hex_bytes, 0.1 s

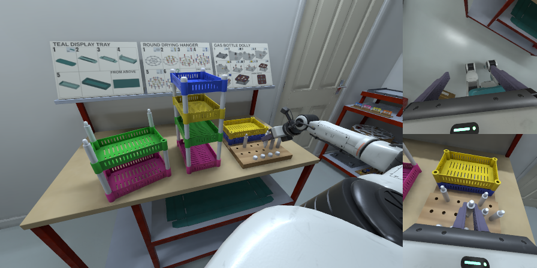R 354 427 688, -19 71 68, 96 0 27, 18. L -238 298 -47, 0 100 0, 63 0 77, 128. Base. Head -51 30. Camera 530, 0 50 87, 100 0 0

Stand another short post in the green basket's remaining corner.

83C7FB7C4800800800FF3800800800800800800000800800800800800
